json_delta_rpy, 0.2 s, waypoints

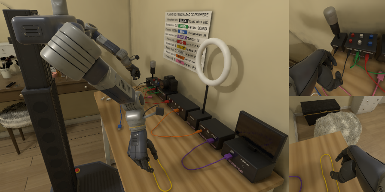R 302 -457 75, 49 -3 -87, -58 -75 -30, 21, tips 15 22 125, 15 72 126, 6 44 74, -10 40 66, -21 39 59. L 457 345 100, 15 -26 -95, -65 -75 10, 9, tips 17 -29 107, 18 -64 108, 6 -44 74, -10 -40 66, -21 -39 59. Base. Camera 131 -900 567, 27 87 -43, 96 -29 0

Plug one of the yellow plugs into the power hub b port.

{"right": {"position": {"x": 11.0, "y": 10.3, "z": 0.4}, "rotation": {"roll": -1.2, "pitch": 1.1, "yaw": 8.5}, "thumb": {"thumb_x": -0.2, "thumb_y": 0.1, "thumb_z": 0.0}, "index": {"index_x": -0.1, "index_y": 0.0, "index_z": 0.0}, "middle": {"middle_x": 0.0, "middle_y": 0.1, "middle_z": 0.0}, "ring": {"ring_x": -0.1, "ring_y": -0.5, "ring_z": -0.5}, "little": {"little_x": 0.1, "little_y": 0.0, "little_z": -0.2}}, "left": {"position": {"x": -4.8, "y": -1.6, "z": 0.4}, "rotation": {"roll": -0.1, "pitch": -0.4, "yaw": -4.5}, "grip": 0.09, "thumb": {"thumb_x": -0.1, "thumb_y": -0.2, "thumb_z": 0.0}, "index": {"index_x": 0.0, "index_y": 0.2, "index_z": 0.0}, "middle": {"middle_x": 0.0, "middle_y": -0.3, "middle_z": 0.3}, "ring": {"ring_x": 0.0, "ring_y": 0.4, "ring_z": -0.5}, "little": {"little_x": 0.1, "little_y": 0.1, "little_z": -0.2}}, "base": {"forward": 0.1, "left": 0.0, "turn_left": 0.0}}
